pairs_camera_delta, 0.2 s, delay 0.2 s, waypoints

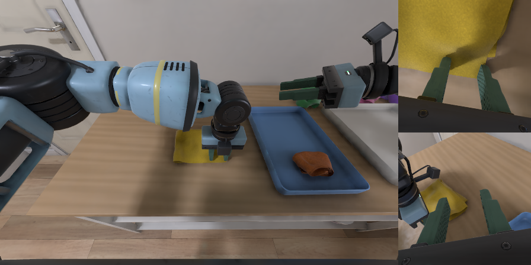R 222 -108 342, -83 -5 55, 43 -68 59, 40. L 63 78 430, 0 66 75, 100 1 0, 36. Base. Head 0 49. Camera 1149, 0 -66 -75

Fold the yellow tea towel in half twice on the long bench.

R: position x=+0 y=+0 z=+1 | L: position x=-1 y=+1 z=+2 rotation rx=-0.1 ry=+0.1 rz=+0.0 grip=-10 | base forward=+0 left=+0 turn_left=+0.0 | head pan=-0.7 tilt=-0.1
